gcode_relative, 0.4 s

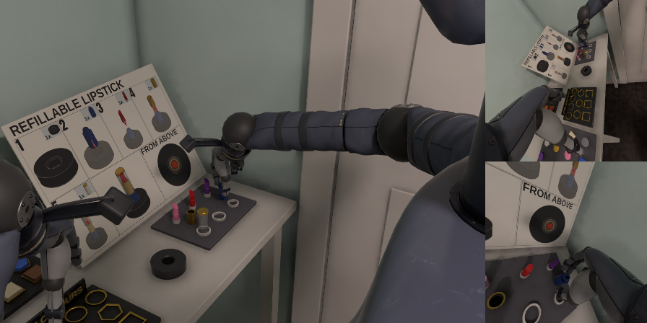R 691 -444 45, 4 -3 -100, 80 -59 5, 32, tips 15 24 124, 24 70 126, 7 70 125, -10 40 66, -21 39 60. L 474 75 231, 0 0 -100, -74 67 0, 96, tips 15 12 123, 21 -106 124, 4 -106 125, -13 -107 122, -28 -104 102. Base. Camera 16 292 662, 56 -67 -49, -77 -64 0

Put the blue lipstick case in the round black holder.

T1 G91 G1 X-0.5 Y-0.5 Z-1.5 A0.0 B0.0 C0.0 S18.8
T1 M100 (thumb) 0.4 9.9 -0.3
T1 M100 (index) -0.2 -5.6 -0.1
T1 M100 (middle) 0.0 -4.8 -0.2
